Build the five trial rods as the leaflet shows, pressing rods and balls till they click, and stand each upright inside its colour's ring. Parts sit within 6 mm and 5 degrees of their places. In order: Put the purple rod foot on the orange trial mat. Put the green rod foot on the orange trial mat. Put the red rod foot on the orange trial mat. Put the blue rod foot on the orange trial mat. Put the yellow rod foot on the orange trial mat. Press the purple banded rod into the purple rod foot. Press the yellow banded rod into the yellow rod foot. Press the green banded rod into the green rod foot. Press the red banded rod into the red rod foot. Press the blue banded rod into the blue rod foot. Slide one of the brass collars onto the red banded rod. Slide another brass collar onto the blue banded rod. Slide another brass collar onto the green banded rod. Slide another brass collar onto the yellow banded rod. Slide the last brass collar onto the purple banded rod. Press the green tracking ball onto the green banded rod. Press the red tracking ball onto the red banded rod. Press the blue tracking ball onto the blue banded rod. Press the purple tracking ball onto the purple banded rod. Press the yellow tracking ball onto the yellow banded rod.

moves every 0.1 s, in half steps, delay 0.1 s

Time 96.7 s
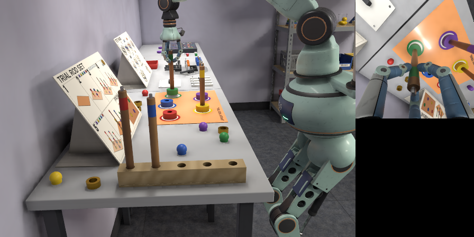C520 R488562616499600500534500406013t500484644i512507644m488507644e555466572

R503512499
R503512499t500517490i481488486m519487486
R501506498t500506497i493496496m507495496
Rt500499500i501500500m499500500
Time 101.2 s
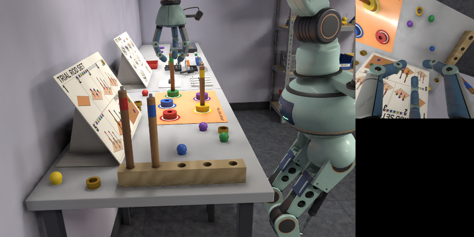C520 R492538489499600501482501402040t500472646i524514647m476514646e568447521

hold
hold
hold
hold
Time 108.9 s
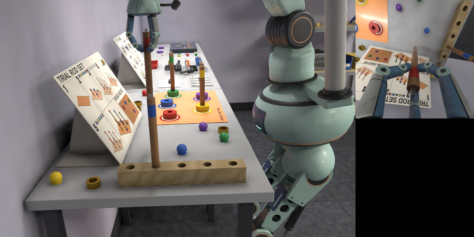C520 R474528482499600500466499406013t500484644i512507644m488507643e551438507

R518504609
R517512604
R518518602
R520524601
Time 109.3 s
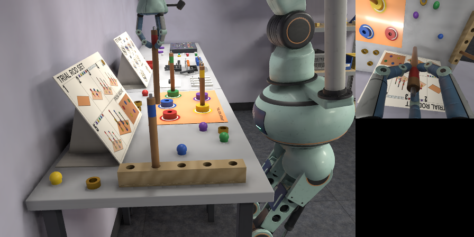C520 R478530505499600500466499406013t500484644i512507644m488507643e558435514

R520530601
R521534599
R522538597
R521538587
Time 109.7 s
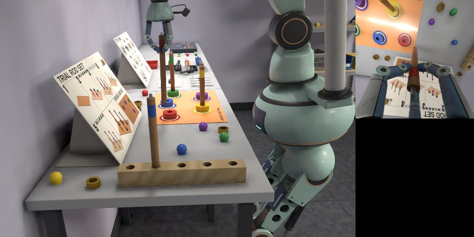C520 R483537527500600500466500406013t500484644i512507644m488507643e560435518

R518536573502502501500
R509534544
R504532518
R501520503
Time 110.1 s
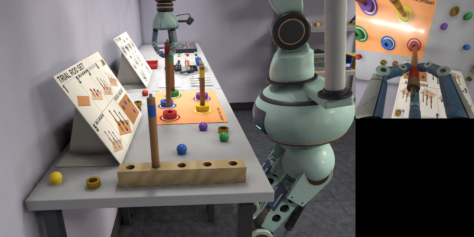C520 R486545540499600500465500406013t500484644i512507644m488507643e558435521

R500506500
hold
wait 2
Ri474484480m524485482
hold
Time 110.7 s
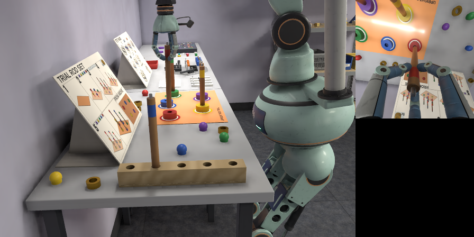C520 R486546540499600500465500406013t500484644i512507644m488507643e557436522

hold
R501512503
R503524503
R501526503
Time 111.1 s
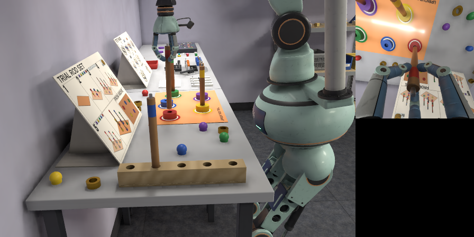C520 R486547540499600500465500406013t500484644i512507644m488507643e556436522

R499520502
R500516500
R500514500
R500508500
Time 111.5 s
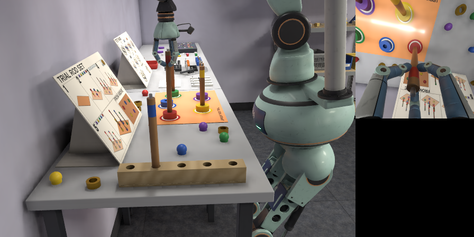C520 R486552541499600500465500406013t500484644i512507644m488507643e554437522

hold
hold
R500508500
R500516500
R500520500
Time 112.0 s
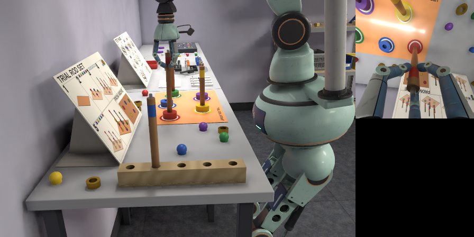C520 R486554541499600500465500406013t500484644i512507644m488507643e553437523

R500518500
hold
Ri474485480m525486481
R500506500
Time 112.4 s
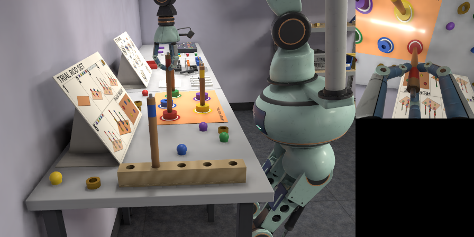C520 R486555541499600501465500406013t500484644i512507643m488507643e551438523

R502500501
R500494500
R500488500
R500484500
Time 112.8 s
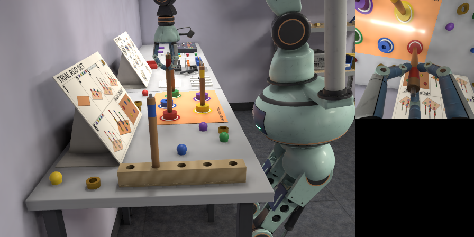C520 R486555541499600500465500406013t500484644i512507644m488507643e552438523

R500482500
hold
hold
hold
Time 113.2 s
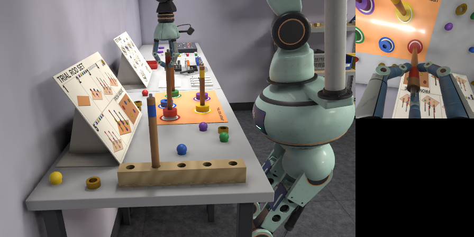C520 R486553541499600500465500406013t500484644i512507644m488507643e553437523

hold
hold
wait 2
R500502500
R501508498
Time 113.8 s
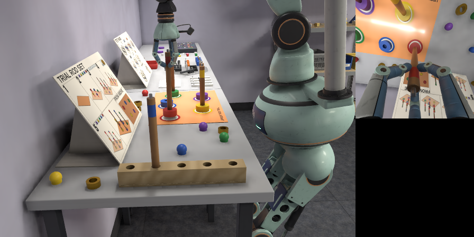C520 R486553541499600500465500406013t500484644i512507644m488507643e553437523

R499512497
R498510499t500516492i480488486m520488487
R500506500t500506497i493496496m507496496
Rt500499500i501500500m499500500
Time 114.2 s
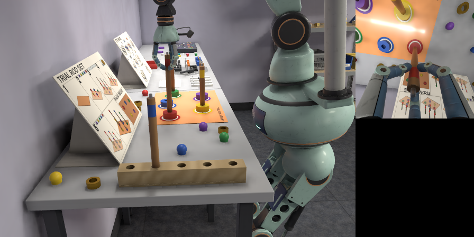C520 R486555540499600500465500406014t500484644i512507644m488507643e552438523

Rt500497500i502501500m498501500
Rt500495500i504502500m496502500
Rt500491501i509505501m492505501
Rt500493502i510505502m490506502
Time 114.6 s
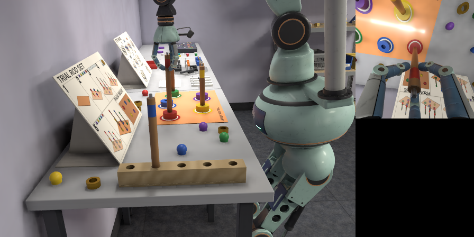C520 R486555540499600500465500406023t500479644i516509644m484509644e552438523

Ri507504502m492504502
Rt500498501m497502501
Rm499500501
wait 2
R500478500
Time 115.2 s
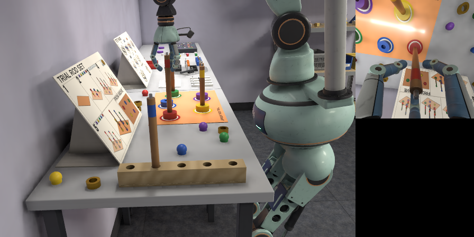C520 R486555540499600500465500406040t500473646i524514646m476514646e552438523

R500454500
R500438500
R500436500
R501442498
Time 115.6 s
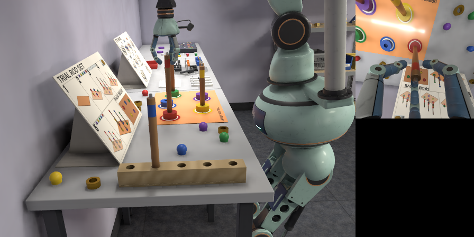C520 R486547540499600501465500406040t500473646i524514646m476514647e556436522

R500452494
R502460482
R503462469
R505456451
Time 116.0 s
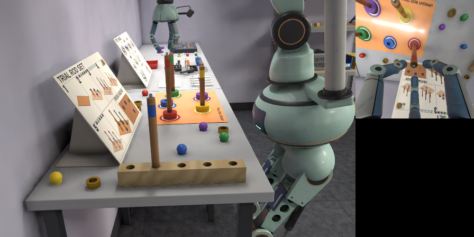C520 R486536539499600501465500406040t500473646i524514646m476514647e562434520

R507448434
R508444420
R506446413498498499500
R502452407
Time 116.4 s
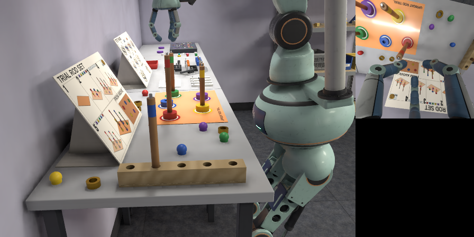C520 R487527528499600501465501406040t500473646i524514646m476514647e569432517

R498458401
R496468401
R493476397
R490486394
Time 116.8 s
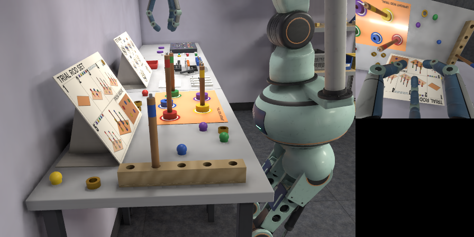C520 R488516504499600501466501406040t500473646i524514646m476514647e572432516

R490492394
R488498393
R485504395498500499500
R484510394
